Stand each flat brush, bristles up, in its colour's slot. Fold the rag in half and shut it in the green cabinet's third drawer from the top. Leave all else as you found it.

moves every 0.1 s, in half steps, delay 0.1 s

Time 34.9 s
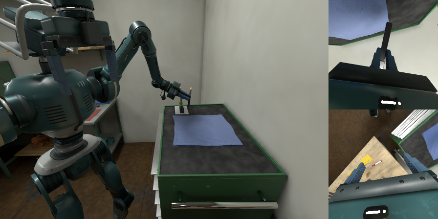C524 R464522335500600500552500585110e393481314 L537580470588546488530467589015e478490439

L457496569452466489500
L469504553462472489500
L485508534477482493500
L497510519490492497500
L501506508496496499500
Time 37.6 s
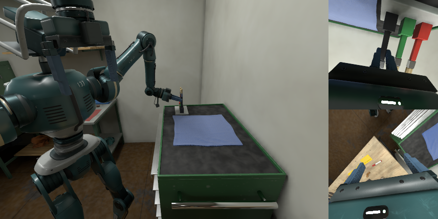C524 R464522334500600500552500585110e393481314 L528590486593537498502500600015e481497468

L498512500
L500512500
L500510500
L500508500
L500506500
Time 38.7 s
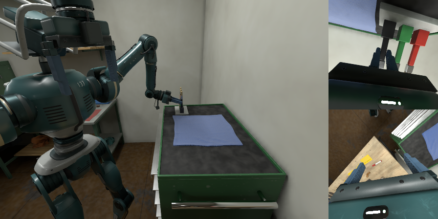C524 R464522334500600500552500585110e393481314 L528593486593537499501500600022e483500470

L500500500
hold
hold
L498500500
L492498501
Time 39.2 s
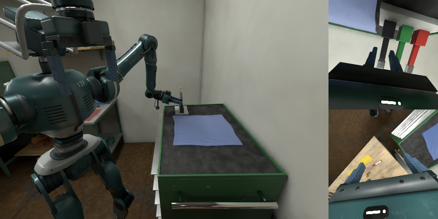C524 R464522334500600500552500585110e393481314 L528593486593537499501500600034e482500470

L486494500
L478490499
L472488500
L470486500
L476490499
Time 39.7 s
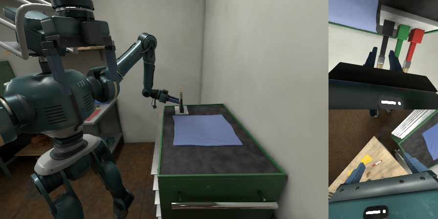C524 R464522334500600500552500585110e393481314 L524591486593537499501499600034e482499469

L484494500
L490496501
hold
hold
hold
B498502504
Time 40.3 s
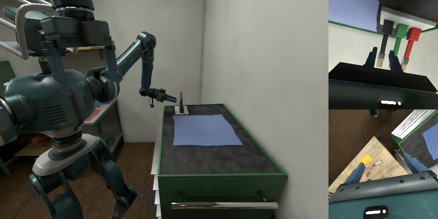C524 R464522334500600500552500585110e393481314 L519590486593537499501500600034e481498469

B494506514
B488512528
B482517542
B477522555
B473525565
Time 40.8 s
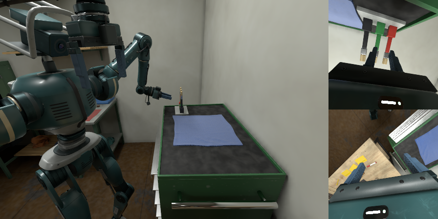C524 R468523350500600501544499590110e398481321 L509590506593537508491499600034e474498482

B470528570
B469529573
B469529573
B471527569
B473524563
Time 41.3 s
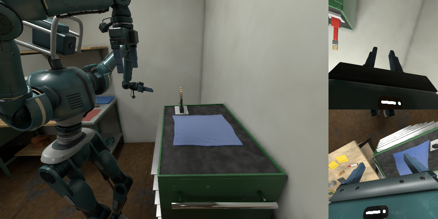C524 R472522391500600500521500598110e411481347 L474590552588537530468500595034e443498523

B478520553
B484516540
L501498496500500500500 B490511526
B495505512
hold
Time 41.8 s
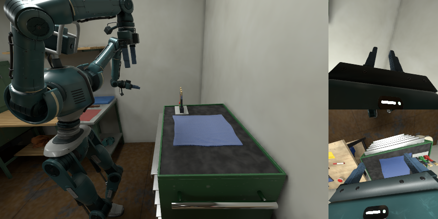C524 R468522421500600500503500600110e416481367 L441590580581537545452500588034e416498545

L502498498
hold
hold
hold
hold
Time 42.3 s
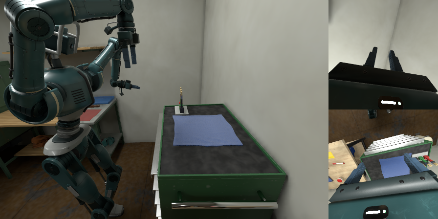C524 R468522421500600500503500600110e416481367 L441590579581537545452500588034e416498546

hold
R501510504504506501460 L505496509505504507506
R499524510512512502460 L513490520512510514500
R500544516521522505460 L523482535522518525500
R501558522529532506460 L533474550529524536500
R504574528537542507500e503520447 L545468558537528547500
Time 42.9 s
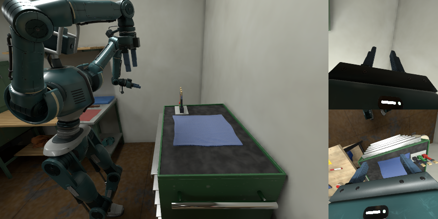C524 R468527423498600509512491599086e417483364 L444588584581541542459488590040e419496541

R505584534544548508500e500524441 L555466561542530555500
R505588534546550510500e502530441 L564470556543530559500
R507586533548550509500e504534445 L568472549543526561500
R507584533548550509500e505534451 L570474541545520558500
R508584531546550510500 L571474534546516556500
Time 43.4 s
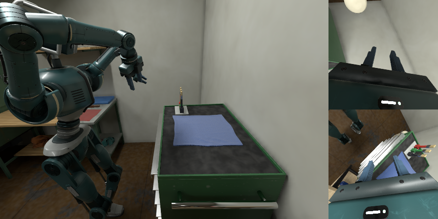C524 R469547430501591542549463579055e418490350 L457580598568561540497448585040e435497520

R510586531546550508500 L569474533550512554500
R510584531546550508500 L567472531552508551500
R510584529546550510500 L563468530555506545500e540560440
R510586525546550510500 L558460526558506540500
R506588513546548514500 L551450521562504536500
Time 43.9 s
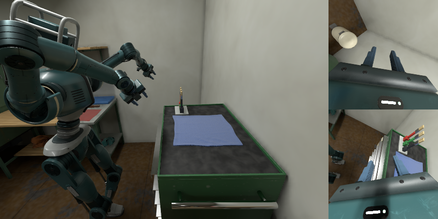C524 R471572440524564573581445522055e424500343 L477572608539564566543424549040e449511501

R501590504547546520500 L549442517561504532500
R495592493548542524500 L544438512560504526500
R490590483546538528500 L540436509560504522500
R487590478547534530500e490674441 L538436501557506520500
R486590474549532530500e469668452 L537436493557508518500e510568484
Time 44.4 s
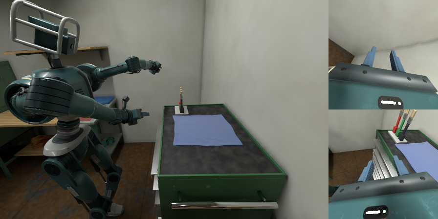C524 R470595440546538580587465466055e435532334 L490557612528529592566425504040e455531490

R486592472549532531500 L536436483557510516500
R485598468549534533500 L537422473567508519500e488684498
R485600466549536533500 L546416455574512522500e474714518
R487602463553536535500 L558414439578516523500e457702540
R490600455555534535500 L557424431572518522500
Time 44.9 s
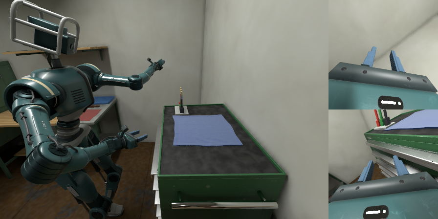C524 R467618433561519577577508436055e424571327 L497542609532494595574440471040e455562488

R494590444553530533500e465564513 L542428438565516517500
R501582435553526531500e473546512 L539438432563518517500
R511578422555524529500e477538511 L540450424563518519500
R518572413555524529500e479532509 L538464412563518519500
R519568408553522529500e481528511 L534474400563518519500
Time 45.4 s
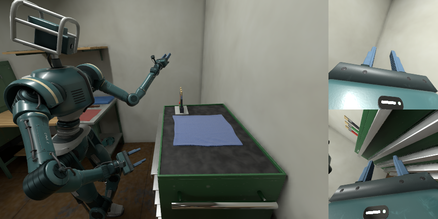C524 R466644416579504562545565438055e415588330 L511522589553445565573491432040e440593507

R519568406552522527500e482528513 L532482397561520520500
R521568404554522527500e484532518 L532486395562520522500
R522566410552520527500 L529490393562520522500
R524564414550520525500 L527494393561520520500
R527556421544518522500 L523506394561520520500
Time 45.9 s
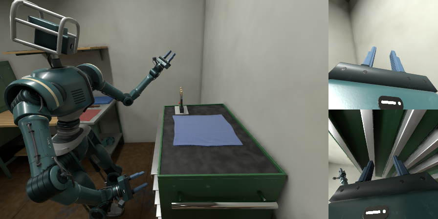C524 R472662391589499546516595473055e411596334 L521518560573434518557543430040e423599533

R534544439533514518500 L518520398562518522500e458448589
R543530458522510513500 L510536402562518524500
R550516479513506508500 L505550406560518524500
R551506491505504503500 L501560409560518522500
R548502497 L499564407562518522500
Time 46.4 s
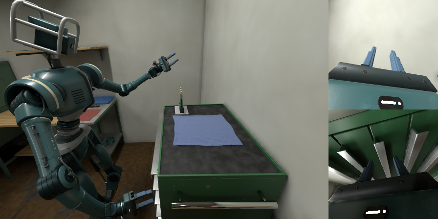C524 R481673377593500537500600500055e411602341 L525526533583453471533585458040e413585555

R538500499 L500564415558518522500
R528498498 L498558428551516519500
R516500500 L496546444541512516500
L497530462528508512500
R500500500500500500460 L499516480517504506500
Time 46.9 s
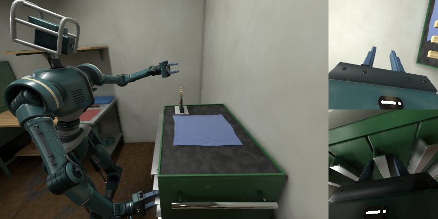C524 R490673376593500536500600500055e414603345 L525541512582486445515599497040e411567565

R500500500500500500460 L501508492
R500500500500500500460
R500500500500500500460
R500500500500500500465
hold
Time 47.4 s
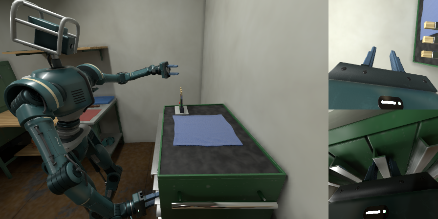C524 R491673376593500536500600500027e414603346 L525544509581496442511599508040e411564566

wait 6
L502500498
hold
hold
hold
R492502499
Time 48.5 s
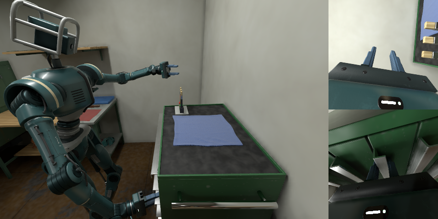C524 R491673376593500536500600500024e414603346 L525544508581496442511599508040e411564565

R482502501
R466502501
R452502501
R436502501
R426502502e476494473
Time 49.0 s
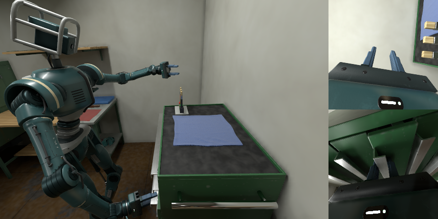C524 R484673376593500536500600500024e412602343 L525544508581496442511599508040e411564565

R417504502e474494473
R409504503e468496474
R405504501
R403504502
R405504501
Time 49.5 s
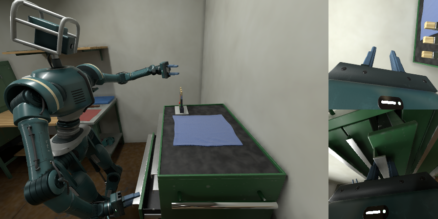C524 R465672377594500535500600501024e404601336 L525544508581496442511599507040e411564565

R405506501
R405506501
R405506501
R411506500e471508498
R419506499
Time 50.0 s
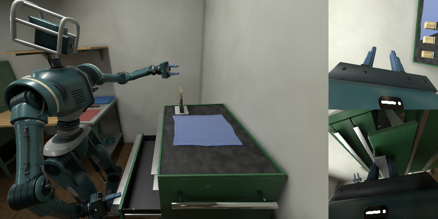C524 R439672377594499535500600501024e395602332 L525544508581495442511599507040e411564565

R433506499
R445506500
R460506500
R471506498
R482506499
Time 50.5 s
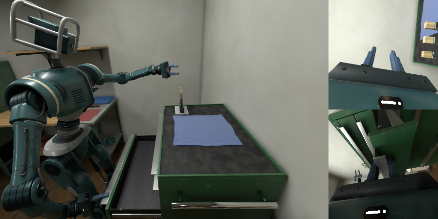C524 R426672378594499535500600501024e389603332 L525544508581495442511599507040e411564565

hold
hold
hold
R500500500500500500500
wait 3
R500500500500500500526
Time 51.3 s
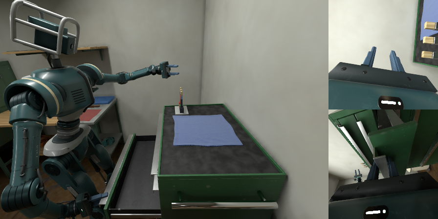C524 R425672378594499535500600501024e388604332 L525544508581496442511599508040e411564565

hold
hold
hold
hold
hold
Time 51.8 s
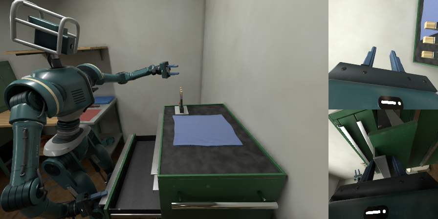C524 R425672378594499535500600501050e388604332 L525544508581496442511599508040e411564565

R497502496
R487506492498498500500
R476506485498498502500
R469502480499498504500
R467494482501496510500
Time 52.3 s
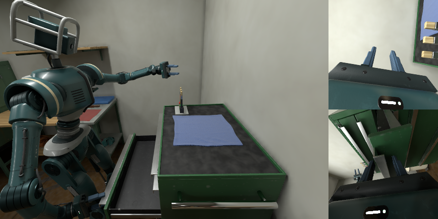C524 R422673376593500536500600500050e387604332 L525544508581496442511599508040e411564565

R471480492503494522500
R483464506505492534500
R497448525508488545500
R508436539512488555500e500390427
R513428547512488557500e487384435
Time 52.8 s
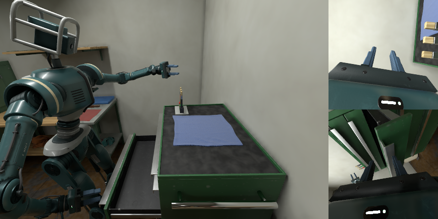C524 R417664377587525543470595504050e388589319 L525544508581496442511599507040e411564565

R521424546514488555500 L500502498502500502500
R534426540515494548500 L499508492508502503500
R551428529515502538500 L497520482519502505500
R569432519516512528500 L494534473531502508500
R584436508515518520500 L491546463542502510500
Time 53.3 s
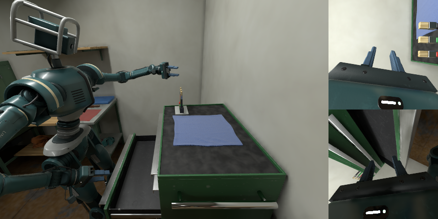C524 R427645387568554551433573513050e383563307 L525547506580504441508598517040e412562566

R593436503514524516500 L488558455553504515500
R599438500514526512500 L487568451559504516500
R599440498514526512500 L487574449559504518500
R599438500514528512500 L488582447559506518500
R597440498514528514500e545490506 L488586445559506518500
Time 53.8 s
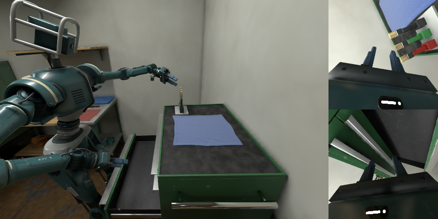C524 R453628387570557542429560537050e385557306 L521565493575543449498578563040e418555564

R597444502514530514500 L486590445559508518500
R598448506514536516500 L486588445557510520500e564492451
R595458515515542522490 L487588447556512524500
R592466523516548528500 L489586451554516527500
R589472532519554532500 L490584455550518527500
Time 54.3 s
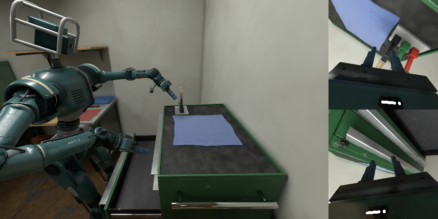C524 R476615389572563529436544563045e403556310 L518586480562573472495539592040e434554552

R586478538519558534500 L492572461544516524500
R585480543519560536500e612490581 L493556467537512521500
R583480543519562536500 L495538478526508514500
R579478541519560534500 L496522488515506508500
R566482539516552530500 L499510496
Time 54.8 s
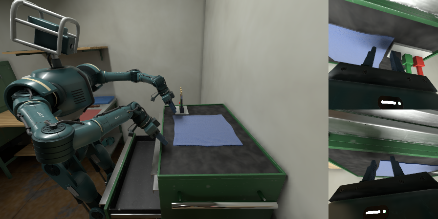C524 R502609400556583504476512596040e433555330 L515604471543590497505501600040e447554534

R553486533513540522500 L500502498
R540490523510528515500
R524494513505518509500
R511496505503508504500
hold
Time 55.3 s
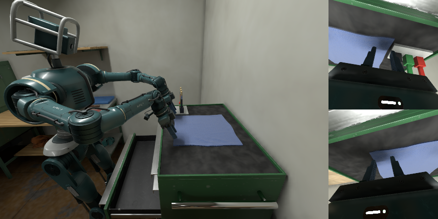C524 R513606407541591498504501600040e445554348 L515604470542591498505500600040e448555533

hold
hold
R502506500500500500490 L500502500500500500490
R506514497 L500508498
R508522497500502498500 L501518494
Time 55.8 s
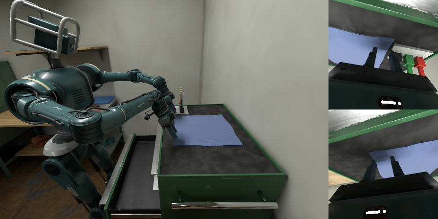C524 R513607407541591498504501600036e445555348 L515605470542591498505500600030e448555533

R509526495502502498500 L503528490
R509526495 L504534487
R507518495 L505530491
R504510499 L503522494
R502504502 L502514498
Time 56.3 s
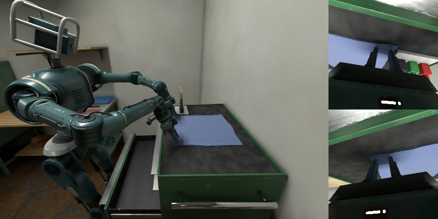C524 R515613405542591498505500600030e445558348 L516612468542591498505500600030e449558530

R502504502 L502508500
R504506499 L504504499
R504508499 L504504499
R504508499 L504506499
R502508500500502500490 L502506500500498500490
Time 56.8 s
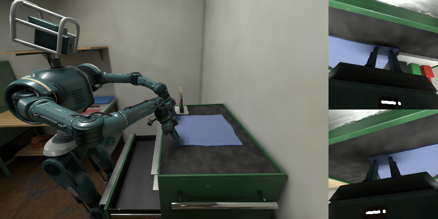C524 R516614406542591498505500600030e445558349 L517614467542591498505500600030e449559529

R502508502 L502504498
R501508504500500500490 L501506496500500500490
R501508504500500500490 L502506498500500502490
R501508506498500502492 L501506496500500502491
R501508506498500502495 L501508496500500500495
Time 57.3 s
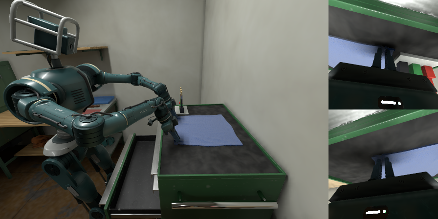C524 R516614407543590498505500600007e445559350 L517614466542591498505500600007e449560528

R501510506 L501508496
hold
R500510502 L500508498
L500508498
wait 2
R498502502 L498500498500500502500
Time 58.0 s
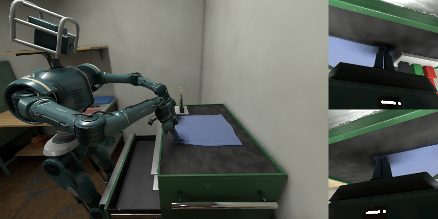C524 R516614408543590497505500600004e446559351 L517614465543590498505500600005e449560528

R494492503500498502500 L496490499
R490474501 L492474499500498502500
R486454500502496500500 L486454500
R480434499502496498500 L478434499500498498500
R474422500499498496500 L472420500499496496500
